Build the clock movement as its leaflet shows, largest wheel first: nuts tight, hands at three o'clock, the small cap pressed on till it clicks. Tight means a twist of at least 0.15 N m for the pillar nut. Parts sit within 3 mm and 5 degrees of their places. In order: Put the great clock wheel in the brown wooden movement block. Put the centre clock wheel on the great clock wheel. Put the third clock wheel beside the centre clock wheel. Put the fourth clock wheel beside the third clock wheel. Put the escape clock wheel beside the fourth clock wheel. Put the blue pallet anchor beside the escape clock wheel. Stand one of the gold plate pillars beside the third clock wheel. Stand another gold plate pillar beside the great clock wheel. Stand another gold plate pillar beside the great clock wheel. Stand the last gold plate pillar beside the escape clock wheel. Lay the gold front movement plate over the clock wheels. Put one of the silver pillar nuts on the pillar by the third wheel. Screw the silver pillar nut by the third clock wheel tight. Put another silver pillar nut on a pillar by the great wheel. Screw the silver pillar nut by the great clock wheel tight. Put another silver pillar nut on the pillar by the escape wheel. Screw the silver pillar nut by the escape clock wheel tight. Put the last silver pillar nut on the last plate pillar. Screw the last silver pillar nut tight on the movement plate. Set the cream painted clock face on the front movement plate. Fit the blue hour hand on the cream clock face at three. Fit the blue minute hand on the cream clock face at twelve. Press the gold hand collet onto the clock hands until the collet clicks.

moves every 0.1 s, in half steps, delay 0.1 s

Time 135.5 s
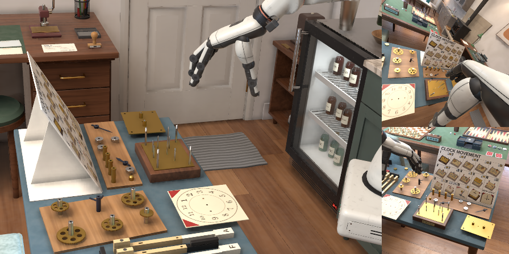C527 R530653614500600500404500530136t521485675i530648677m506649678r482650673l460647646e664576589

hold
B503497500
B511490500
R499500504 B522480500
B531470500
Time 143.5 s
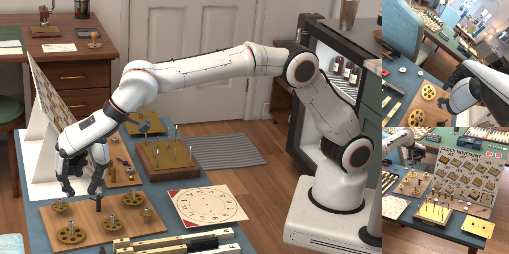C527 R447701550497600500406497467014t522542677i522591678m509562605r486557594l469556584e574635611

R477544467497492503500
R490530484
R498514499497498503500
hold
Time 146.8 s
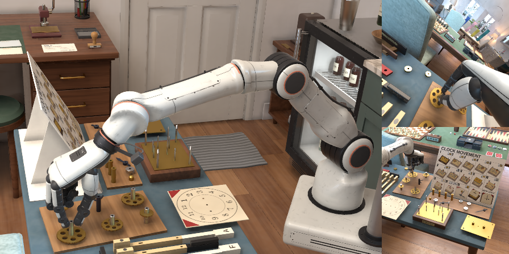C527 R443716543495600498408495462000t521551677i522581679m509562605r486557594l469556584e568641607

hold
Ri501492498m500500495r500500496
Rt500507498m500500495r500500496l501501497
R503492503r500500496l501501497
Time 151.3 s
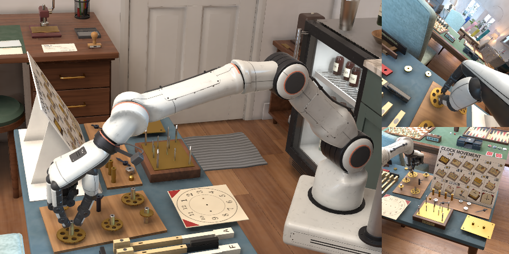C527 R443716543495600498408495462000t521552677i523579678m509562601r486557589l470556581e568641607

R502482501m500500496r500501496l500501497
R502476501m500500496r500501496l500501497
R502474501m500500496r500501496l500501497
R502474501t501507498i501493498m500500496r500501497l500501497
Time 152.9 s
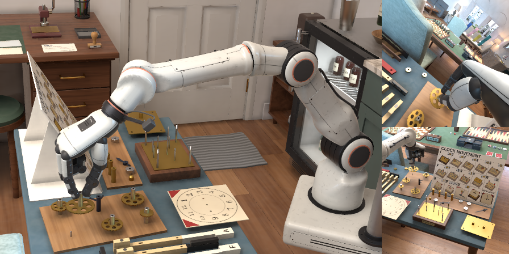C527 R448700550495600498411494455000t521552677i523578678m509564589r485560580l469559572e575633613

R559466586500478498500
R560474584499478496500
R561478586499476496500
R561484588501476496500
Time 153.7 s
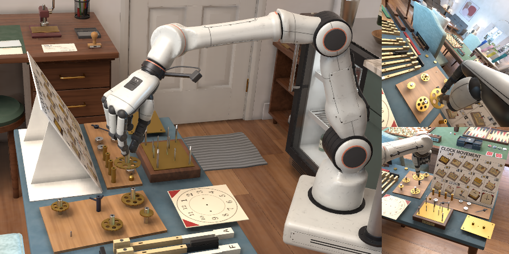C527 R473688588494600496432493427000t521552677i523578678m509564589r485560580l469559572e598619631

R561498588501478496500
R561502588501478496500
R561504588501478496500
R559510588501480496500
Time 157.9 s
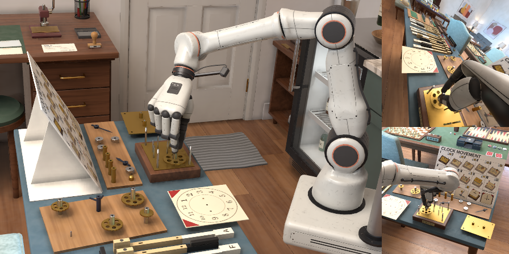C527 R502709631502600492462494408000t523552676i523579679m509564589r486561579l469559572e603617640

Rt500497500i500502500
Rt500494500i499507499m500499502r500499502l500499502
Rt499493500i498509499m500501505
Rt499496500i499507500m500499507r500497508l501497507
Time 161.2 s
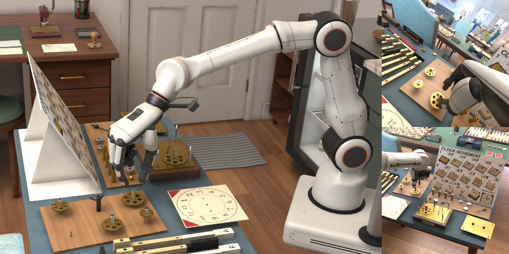C527 R476710584504599485415495447014t521541676i522591678m509562606r486557594l469555585e597619630

R501506504
R501514504
R501522504
R501524504
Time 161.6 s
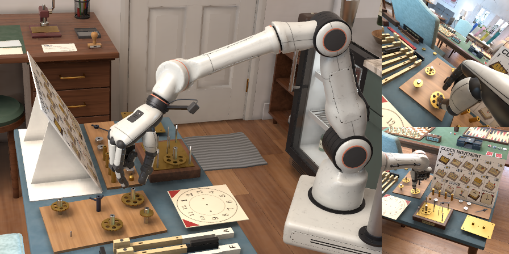C527 R476712584503599486415495447014t521541676i522591678m509562606r486557594l469555585e597619630

R503522503
R502516501
hold
R502500501
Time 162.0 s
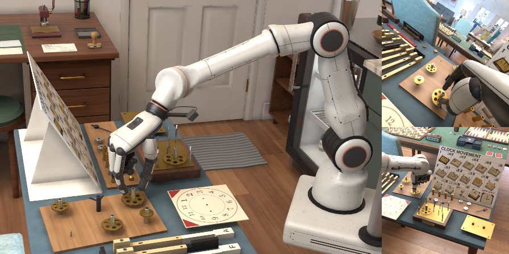C527 R476717584503599485415495447014t521541676i522591678m509562606r486557594l469555585e595620630

hold
hold
Rt500503500i500497500
Rt500505500i501495500
hold
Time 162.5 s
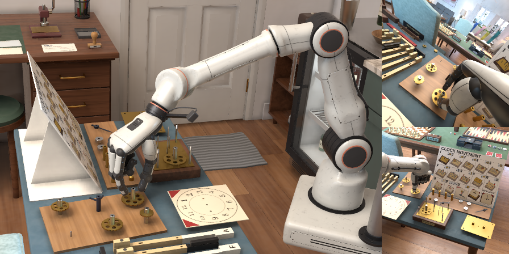C527 R476717584503599486415495447012t522542676i522589678m509562606r486557594l469555585e595620630

Rt500504500i501495500
Rt500504500i500495500
Ri500495500
Rt500504500i500495500
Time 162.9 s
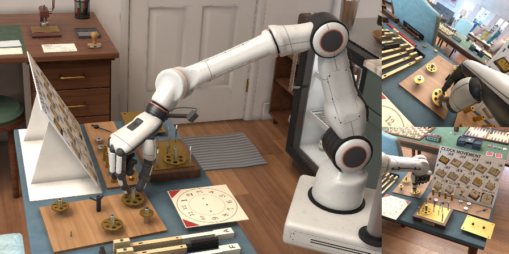C527 R476717584503599486415495447003t522548676i523583678m509562606r486557594l469555585e595620630

Rt499504500i500495500
Ri501494500
Rt500501500i501497499
Rt501505498i501493497m500500496r500501497l501501497
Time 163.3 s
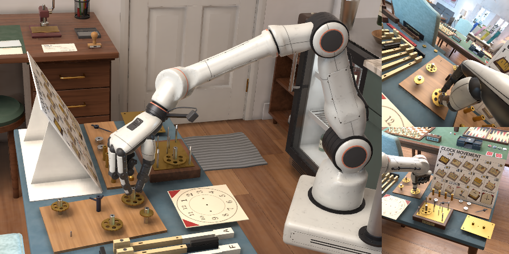C527 R476717584503599485415495447000t521550677i523580679m509562606r486557594l469555585e595620630

Rt501507498i501493497m500499495r500500496l501501496
Rt501509497i501492497r500500496
Ri501492498m500500495r500500496l501501496
Rt501508498m500500495r500500496
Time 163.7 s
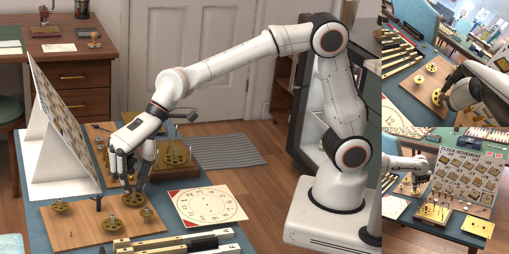C527 R476717584503599486415495447000t522551676i523579678m509561601r486557590l470556581e595620630

R502494501r500501496l501501497
R502490501m500500496r500501496l500501497
R502484501m500500496r500501496l500501497
R502478501
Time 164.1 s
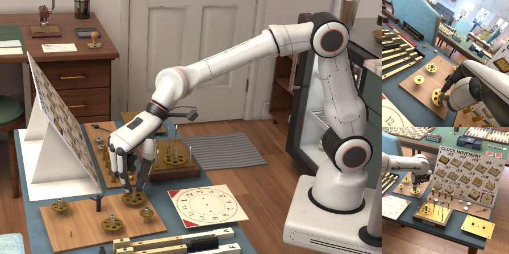C527 R476716584503599485415495447000t522551677i523579679m509562595r486558585l470558576e595620630

R502476501m500500496r499501496l500501497
R502474501
R502482501m500501497r499502498l500501498
hold
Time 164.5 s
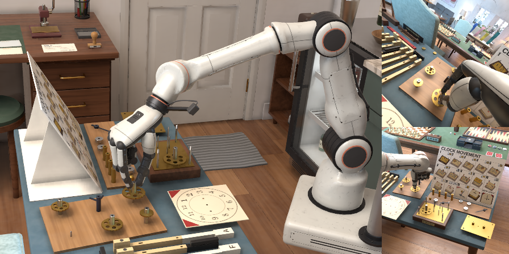C527 R476711584503599485415495447000t522551677i523578679m509562591r486559581l469559573e597619630

Rm500502498r500502499
hold
R502496501
R502486501
R503472505
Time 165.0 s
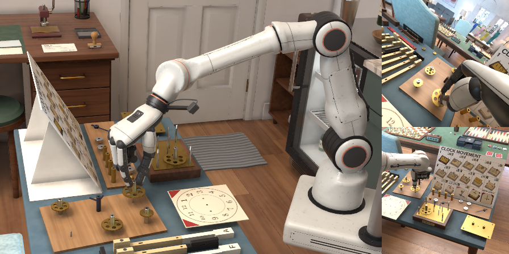C527 R476711584503599486415495447000t522551677i523578679m509565589r486561580l469559573e597619630

R506448517
R512428530
R521422550
R526428570
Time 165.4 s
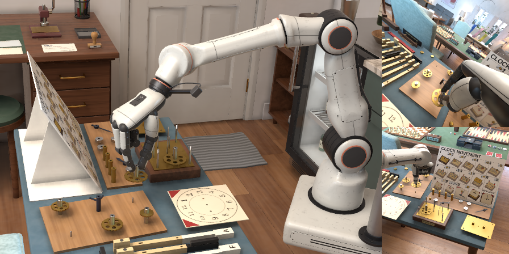C527 R477699589503599485415494447000t522551677i523578679m509565589r486561580l469559573e601618631

R532440585
R534452595
R535466598
R535474600
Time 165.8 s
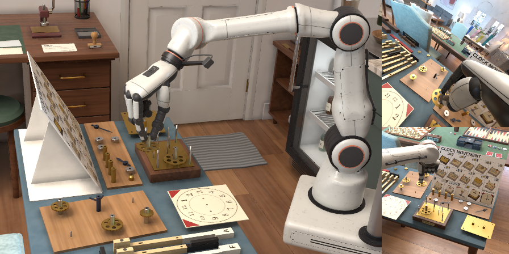C527 R484687607502599485415494447000t522551677i523578679m509565589r486561580l469559573e610616634

R538480604501498498500
R537488600
R533494593
R530500585
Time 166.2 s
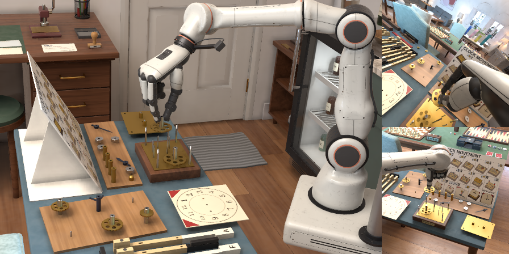C527 R491684629502599485416493447000t522551677i523578679m509565589r486561580l469559573e615615636

R523504560
R515508535
R506504515
R503502505
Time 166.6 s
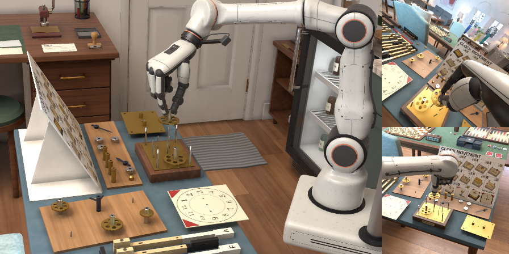C527 R495685640502599485416494447000t522551677i523578679m509565589r486561580l469559573e616615637

hold
hold
hold
hold
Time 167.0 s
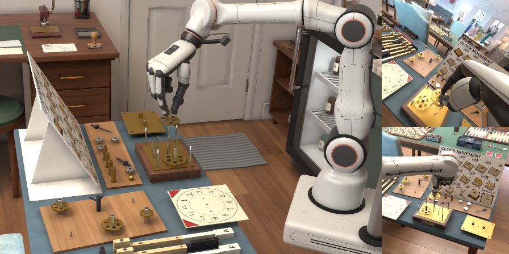C527 R495685640503599486416495447000t522551677i523578679m509565589r486561580l469559573e616615637

hold
R500500500
hold
hold
hold
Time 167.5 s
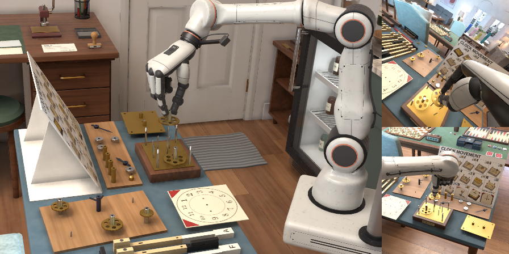C527 R495685640503599486416495447000t522551677i523578679m509565589r486561580l469559573e615615637

R502500500
R500504500
R500506500
R502508500
R502506500
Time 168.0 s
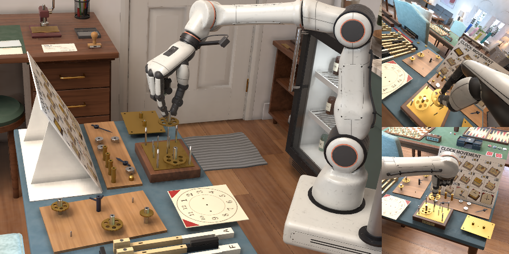C527 R495686640503599486416495447000t522551677i523578679m509565589r486561580l469559573e615615637

R502504501
R502502501
hold
hold
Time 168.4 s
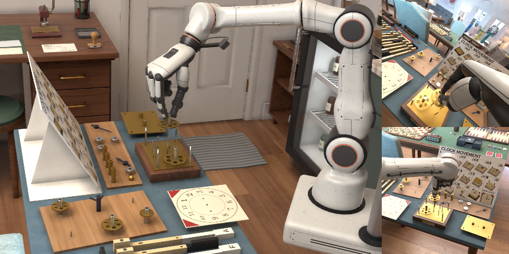C527 R495688640503599486416495447000t522551677i523578679m509565589r486561580l469559573e615615637

R502500500
R502502500
hold
hold
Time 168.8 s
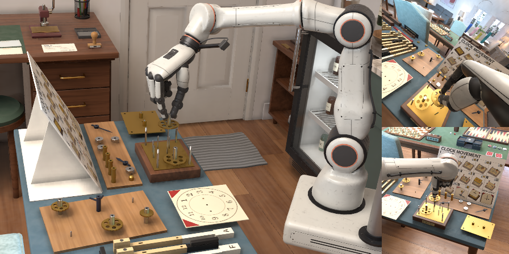C527 R495688640503599486416495447000t522551677i523578679m509565589r486561580l469559573e615615637

hold
R502510501
R502522501
R502530500
R502534500
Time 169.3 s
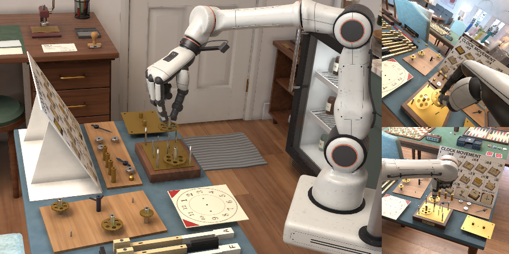C527 R495691640503599486416495446000t522551677i523578679m509565589r486561580l469559573e615615638

R502536500
R500536502
R502536501
R502534501
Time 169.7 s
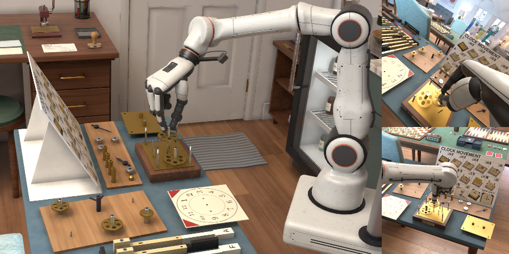C527 R495699640504599486416495446000t522551677i523578679m509565589r486561580l469559573e613615638

R502534501
R502534500
R502530500
R502522500
